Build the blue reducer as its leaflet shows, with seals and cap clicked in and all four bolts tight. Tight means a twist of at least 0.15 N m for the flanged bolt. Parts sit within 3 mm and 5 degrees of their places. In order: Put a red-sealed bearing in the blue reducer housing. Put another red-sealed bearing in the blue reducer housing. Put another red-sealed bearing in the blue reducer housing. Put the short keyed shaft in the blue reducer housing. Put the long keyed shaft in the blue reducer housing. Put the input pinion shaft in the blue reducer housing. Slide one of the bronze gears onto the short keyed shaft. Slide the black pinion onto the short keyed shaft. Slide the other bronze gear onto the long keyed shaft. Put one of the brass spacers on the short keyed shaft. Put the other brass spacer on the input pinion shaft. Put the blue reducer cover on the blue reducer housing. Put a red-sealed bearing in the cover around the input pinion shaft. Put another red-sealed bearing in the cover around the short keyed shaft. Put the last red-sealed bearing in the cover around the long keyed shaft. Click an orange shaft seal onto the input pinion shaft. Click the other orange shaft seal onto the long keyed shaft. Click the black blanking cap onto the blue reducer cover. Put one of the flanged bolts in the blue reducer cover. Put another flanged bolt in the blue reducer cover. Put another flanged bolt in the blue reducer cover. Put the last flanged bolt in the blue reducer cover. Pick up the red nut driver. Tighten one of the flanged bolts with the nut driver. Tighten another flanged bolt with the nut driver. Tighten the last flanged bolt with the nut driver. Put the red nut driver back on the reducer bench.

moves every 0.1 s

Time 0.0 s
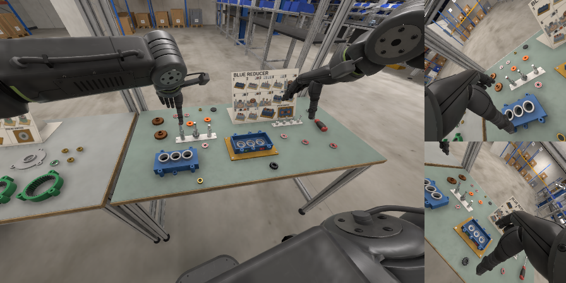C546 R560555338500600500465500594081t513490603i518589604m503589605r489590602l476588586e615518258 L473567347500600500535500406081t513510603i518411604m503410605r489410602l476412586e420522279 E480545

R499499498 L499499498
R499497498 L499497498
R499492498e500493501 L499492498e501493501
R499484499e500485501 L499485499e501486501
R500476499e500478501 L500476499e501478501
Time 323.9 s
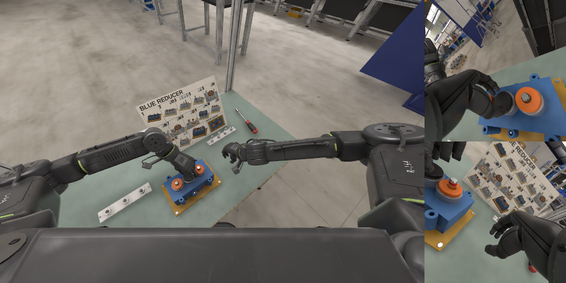C556 R520644324500600500441500581022t513522605i520557605m505557605r492534556l482533550e603572293 L476640303501600500409501541027t513479604i520440605m505440605r492466555l482467550e393588277 E500556

L500501499t500497500i500503500m500503500
L500502499t500501500r500500501l500500501
L500504499t500498500i500501500m500501500
L500506499t500494498i500503499m500503499r500500499l500500499
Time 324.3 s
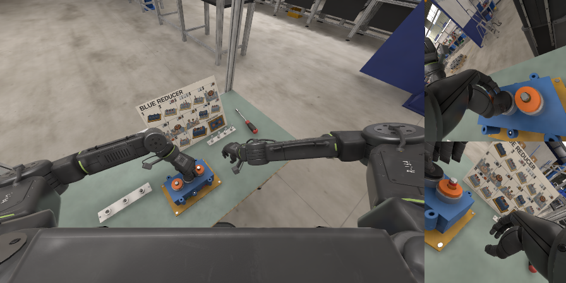C556 R520644324500600500441500581022t513522605i520557605m505557605r492534556l482533550e603572293 L476641303501600500409501541022t513477604i520443605m505443605r492466555l482467550e393588277 E500556

L500507499t500499500i500501500m500500501r500501500l501500500
L500508499t500502500m500500501
L500508499r500500501l500500501
Lt499504501
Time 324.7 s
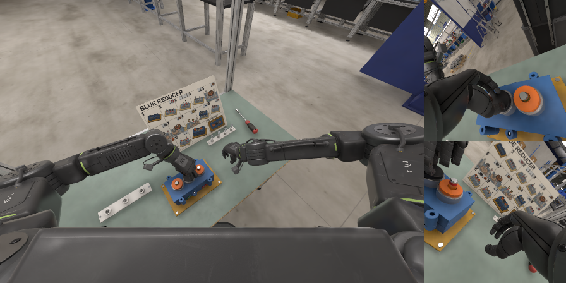C556 R520644324500600500441500581022t513522605i520557605m505557605r492534556l482533550e603572294 L476642304501600500409501541018t513476603i520445605m505444605r492466556l482467550e393589277 E500556

L499507499
Lt499504502
Li500498501m500498501
Lt499505502i500497501
hold
L499505499t499507502i501497501m500498501
L499500499
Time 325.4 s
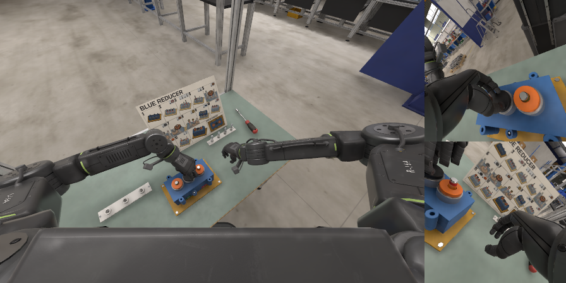C556 R520644324500600500441500581022t513522605i520557605m505557605r492534556l482533550e603572294 L475642304500600500409500541018t513475604i520444605m505444605r492466556l482467551e393589277 E500556

L499497499t499514501i501492501m500493501
L499495499t499521500i500485500m501486500
L500495499t500524498i500485499m500483499
L501496498t500509499i499492499m500490499
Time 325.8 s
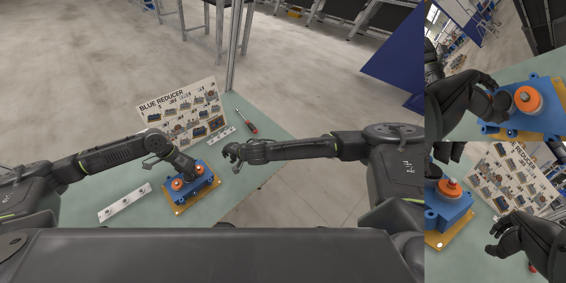C556 R520644324500600500441500581022t513522605i520557605m505557605r492534556l482533550e603572293 L476641303500600500409501541056t512497604i520429605m505428605r492466556l482467551e393588276 E500556

L502499498t500500499m500497500
L502502498t500496500m500501500
L501506499
L500509499m500501500e502500502
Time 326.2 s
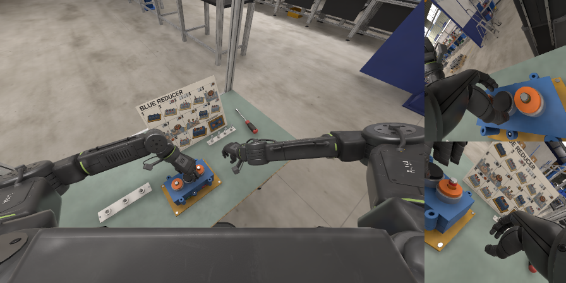C556 R520644324500600500441500581022t513522605i520557605m505557605r492534556l482533550e603572293 L476642303501600500409501541053t512494604i520428605m505428605r492466556l482467551e393589277 E500556

L500509499t500494500i500506500m500505500
L500507499i500511500m500510500
Lt500495500i500505500m500505500
Lt500496500i500505500m500505500
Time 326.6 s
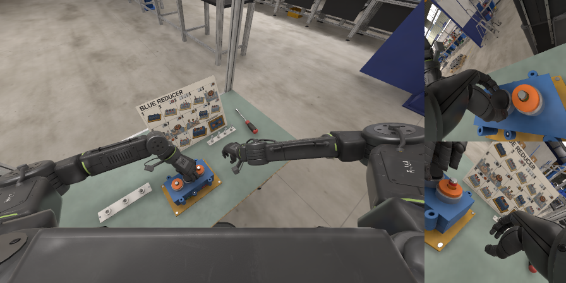C556 R520644324500600500441500581022t513522605i520557605m505557605r492534556l482533550e603572293 L476644303501600500409501541041t512488604i520435605m505435605r492466556l482467551e394589277 E500556

Lt500496500i500499500m500501500
Lt500498500i500501500m500502500
Lt501494500i500503500m500503499r500500498l500500498
Lt501493500m500504499l501500498
Lt501492499i500505499m500505499r500500497l501500498
L500499499m500506499l501500498
Lt500492499r500500498l500500498
L500498499m500505499r500500498l500500498
Lr500500498l500500498
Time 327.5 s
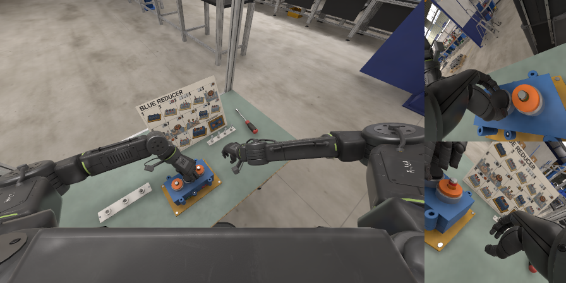C556 R520644324500600500441500581022t513522605i520557605m505557605r492534556l482533550e603572293 L476644303501600500409501541038t513487604i520437605m506436605r492466552l482467547e394589277 E500556

L500498499
Lr500499498l500499498
hold
hold
R508500507 L500498499500501500500t500496500i500502500m500503500
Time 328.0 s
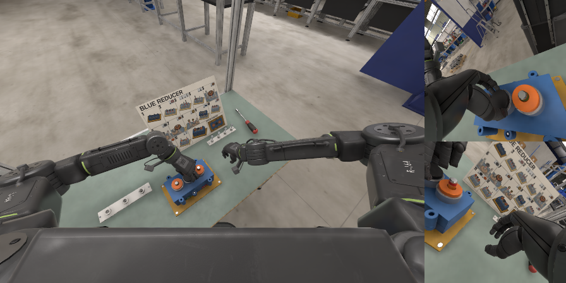C556 R520644324500600500441500581022t513522605i520557605m505557605r492534556l482533550e603572293 L476644303500600500409501541038t513487604i520437605m506436605r492465549l482466544e394589277 E500556

R517500516 Lt500499500i499500500m500501500r500501501l500501501
R528500527 Lt500501500i500499500m500499500
R536500533 L500498499500499500500t500502500i500498500m500498500
R537499535 L500491499500496500500t500503500i500498500m500498500
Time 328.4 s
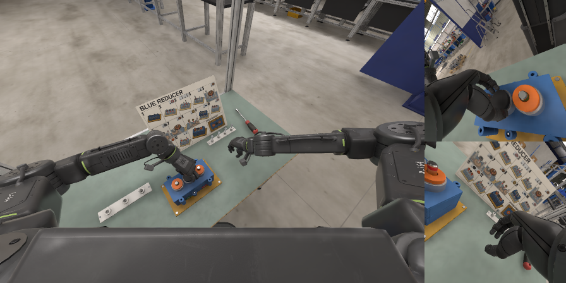C556 R529645332500600500441500581022t513522605i520557605m505557605r492534556l482533550e606568291 L476643303501600499409501541042t513489605i520435605m506434606r492466550l482467545e394589277 E500556

R534499532e507481498 L501483501500491500500t500503500i500497500m500497500
R525498524e504484500 L503475506500486500500t500503500i500495500m500496499r500500502l500500501
R518498516e501490501 L505471513500481500500r500500503l500500503
R510499509 L508475522500478500500t500501500
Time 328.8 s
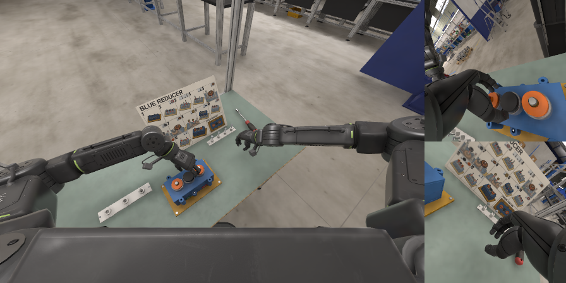C556 R537645341500600500441500581022t513522605i520557605m505557605r492534556l482533550e608563290 L477636306500600500403500526050t512492605i520430605m506430605r492467552l482467547e392586277 E500556

L511481529500476500500r500499503l500500503
L514489533500475500500r500500502
L515495535500475500500r500500502
L515500536501476500500l501500501
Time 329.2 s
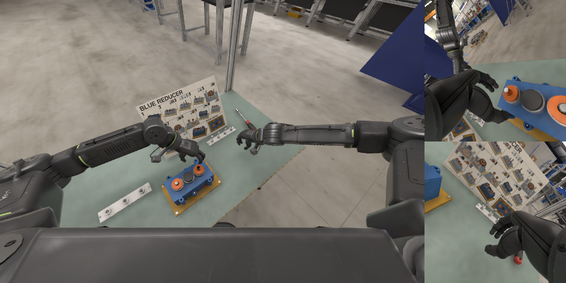C556 R538645341500600500441500581022t513522605i520557605m505557605r492534556l482533550e608563290 L481632317500600499400500498050t512492605i520429605m506430605r492466555l482467549e394586280 E500556

L515504537501476500500
L514506536501476500500
L514508536501475500500
L514509536501475500500
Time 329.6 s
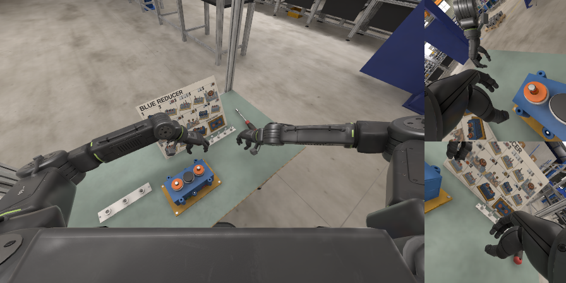C556 R538645341500600500441500581022t513522605i520557605m505557605r492534556l482533550e608563290 L486635329500600499404500471050t512492605i520429605m506430605r492466555l482467550e400589284 E500556

L514510536501475500500
L515510536501476500500
L515509536501476500500
L515509536501476500500
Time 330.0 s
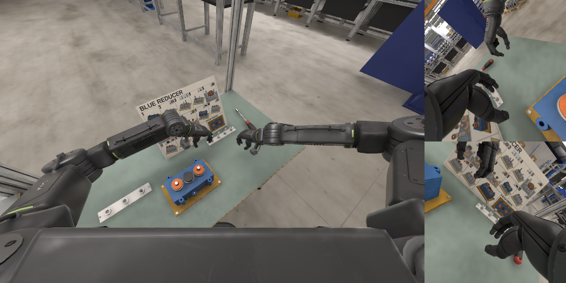C556 R538645341500600500441500581022t513522605i520557605m505557605r492534556l482533550e608563290 L491638341500600499415500447050t512492605i520429605m506430605r492466555l482467550e408593288 E500556

L514509535501475500500
L514510535501475500500
L514510535501475500500
L514509536501476500500
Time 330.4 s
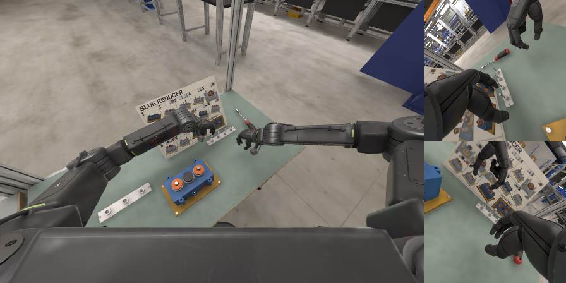C556 R538645341500600500441500581022t513522605i520557605m505557605r492534556l482533550e608563290 L495641353501600499434500425050t512492605i520429605m506430605r492466555l482467550e417597292 E500556

L514509535501476501500
L513508532501478501500
L511507527501481501500
L508505520501485500500
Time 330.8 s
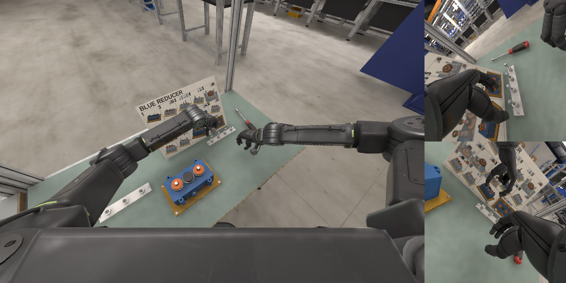C556 R537645341500600500441500581022t513522605i520557605m505557605r492534556l482533550e608563290 L500644364501600499453499412050t512492605i520429605m506430605r492466555l482467550e429599295 E500556

L505504513501490500500
L502502507501494500500
hold
L500500500
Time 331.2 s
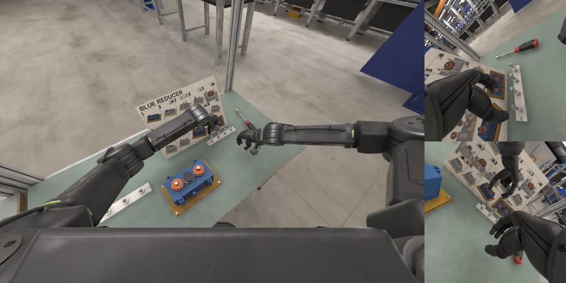C556 R537645341500600500441500581022t513522605i520557605m505557605r492534556l482533550e608563290 L501644367501600499460500409050t512492605i520429605m506430605r492466555l482467550e433599296 E500556

hold
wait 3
R498500498 L498499499
R497500498
hold
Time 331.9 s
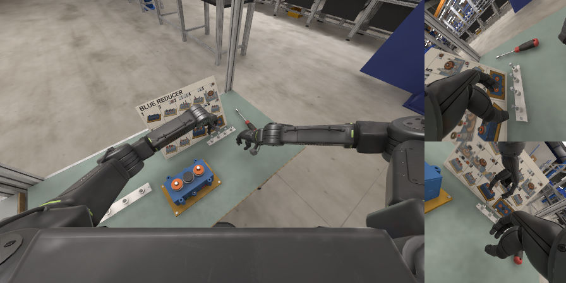C556 R537645341500600500441500581022t513522605i520557605m505557605r492534556l482533550e608563290 L500645367501600500460500408050t512492605i520429605m506430605r492466555l482467550e433599296 E500556

hold
R499499499
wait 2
Li499499500
Lt500504501i498494501m499509498
Lt500511500i496488500m498527483
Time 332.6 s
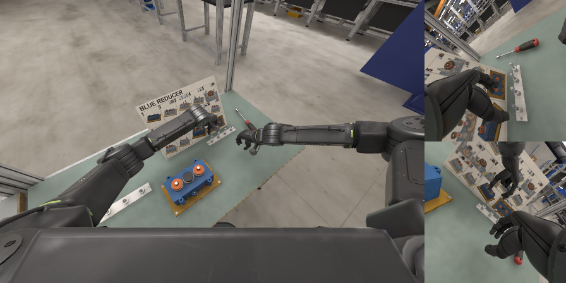C556 R537645341500600500441500581022t513522605i520557605m505557605r492534556l482533550e608563290 L500645367501600500460500409052t512495605i519425606m505436603r492466555l482467550e433599296 E500556

Lt500515499i495487499m499531467
Lt500513498i495488498m501521464
Lt500508498m501507477
hold
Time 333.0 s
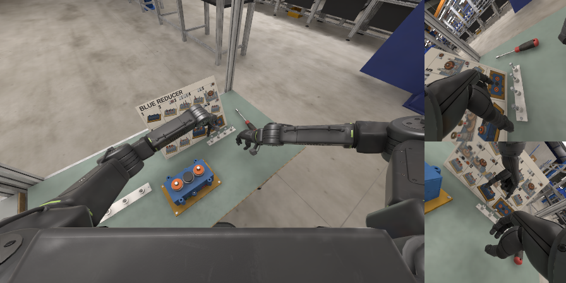C556 R537645341500600500441500581022t513522605i520557605m505557605r492534556l482533550e608563290 L500645367501600500460500409060t512509603i513411604m505463565r492466555l482467550e433599296 E500556

Lm500500496
hold
hold
L497506496t500490502i499510502
L495512494t500484502i499515502e497502498
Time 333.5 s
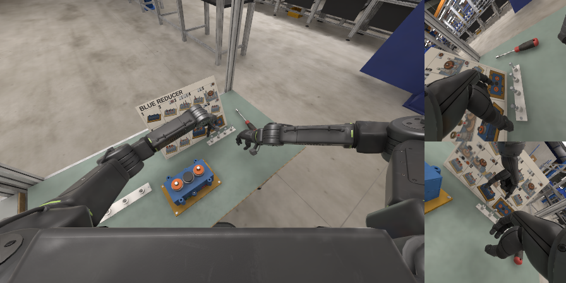C556 R537645341500600500441500581022t513522605i520557605m505557605r492534556l482533550e608563290 L500646366501600500460500409053t512505604i512417605m505463562r492466555l482467550e433599296 E500556

L495515494t500485501i500515501
L497512496t500489500i500511500
L498508498t500490500i500510500
Lt500487500i500511500
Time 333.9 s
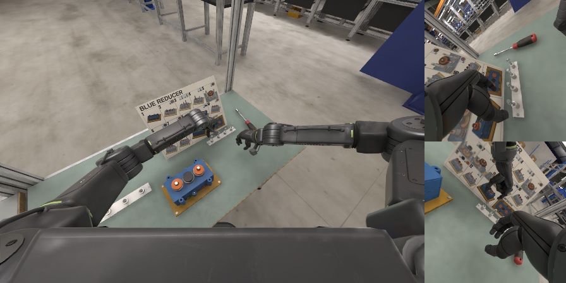C556 R537645341500600500441500581022t513522605i520557605m505557605r492534556l482533550e608563290 L499650365500600500460500408028t512489605i512433606m505463562r492466555l482467550e432600295 E500556

Lt500489500i500511500
Lt500491500i500506500
Lt500497500i500505500
Lt500499499i500504499
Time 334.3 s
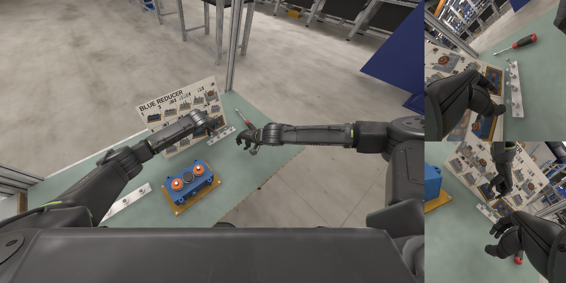C556 R537645341500600500441500581022t513522605i520557605m505557605r492534556l482533550e608563290 L499650365501600500460500409014t512479605i513441606m505463562r492466555l482467550e432601295 E500556

Lt501494498i501509498m500500499r500500499l500500499
Lt500499500i500501500m500500501r499500500l499500500
Lm500500501l500500501
Ll500500501
L501503499
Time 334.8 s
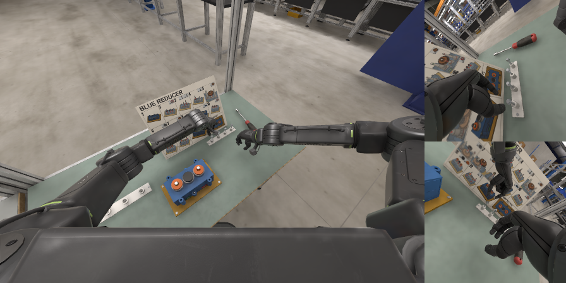C556 R537645341500600500441500581022t513522605i520557605m505557605r492534556l482533550e608563290 L499650365501600500460500409012t513478605i513443606m505463563r491466555l482467550e432601295 E500556

L503511501r501500500
L504518501
L503522500501501501500
L501521499
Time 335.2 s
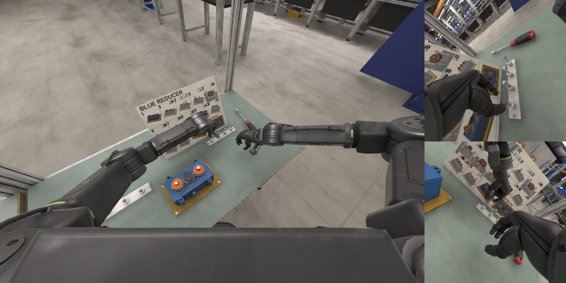C556 R537645341500600500441500581022t513522605i520557605m505557605r492534556l482533550e608563290 L501656366500600500459500409013t513479605i513443606m505463563r492466556l482467550e435602294 E500556

L499517499
L499511499
L499506499
hold
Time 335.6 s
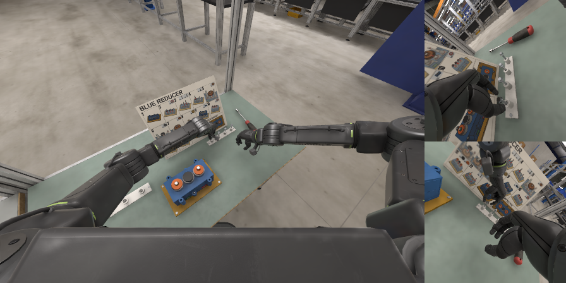C556 R537645341500600500441500581022t513522605i520557605m505557605r492534556l482533550e608563290 L501660366500600500459500409013t513479605i513443606m505463563r492466556l482467550e436603294 E500556

hold
hold
Lt500494500i500506500
hold
Lt500494500i500506500
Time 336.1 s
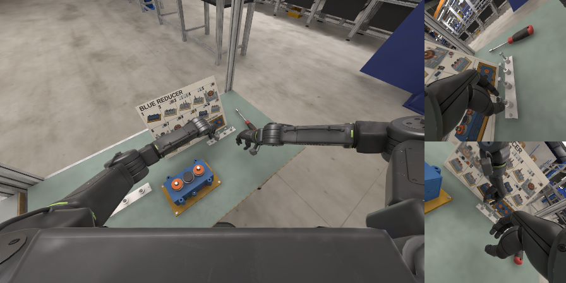C556 R537645341500600500441500581022t513522605i520557605m505557605r492534556l482533550e608563290 L501660366500600500459500409007t513474605i513447606m505463563r492466556l482467550e436603294 E500556

Lt500495500i501506500
Lt500495500i501506500
Lt500497499i500504499
Lt501492497i501508497m500500498r500500499l500500499
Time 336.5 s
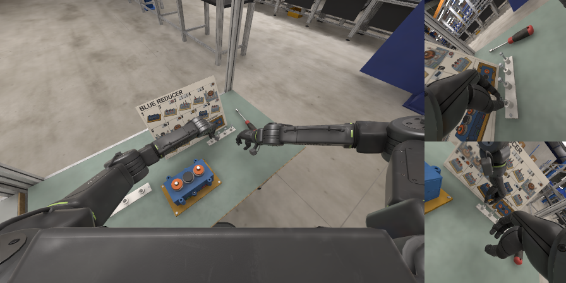C556 R537645341500600500441500581022t513522605i520557605m505557605r492534556l482533550e608563290 L501660366500600500459500409002t513472605i513451606m505463563r492466556l482467550e436603294 E500556

Lm500500497r500500498l501500498
Lt501490497i502509497r500500497
Lt501490497i502510497m500500497l500500498
L499498499t501488496i502511496r500500498l500500498
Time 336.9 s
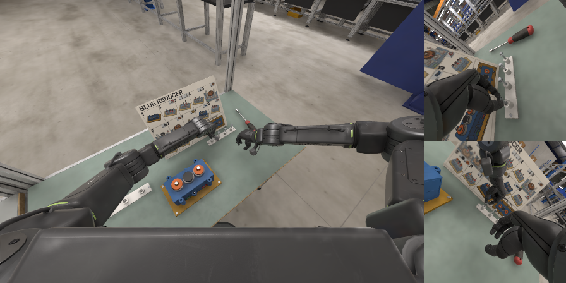C556 R537645341500600500441500581022t513522605i520557605m505557605r492534556l482533550e608563290 L501660366500600500459500409000t513471604i514452606m505463559r492466553l482467548e436603294 E500556

L499495499t501488496i501512495m500500497r500500498l500500498
L499492499t501486496i501513495r500500498l500500498
L499490499t502485495i503514495m500500497r500500498
L499486499t502484494i503515494r500500498l500499498
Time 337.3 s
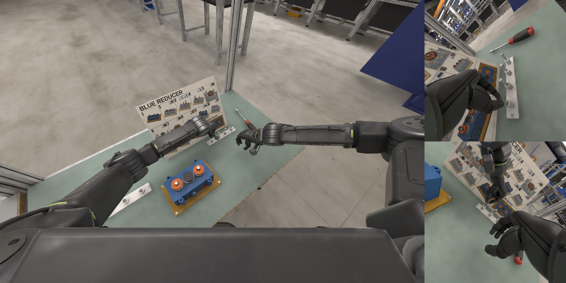C556 R537645341500600500441500581022t513522605i520557605m505557605r492534556l482533550e608563290 L500658366500600500459500409000t513470605i514452606m505463556r492466550l482467546e436603294 E500556

L499480499
L500476499i501516493m500499498r499499498
L500476499
L500481498t504485495l500499499
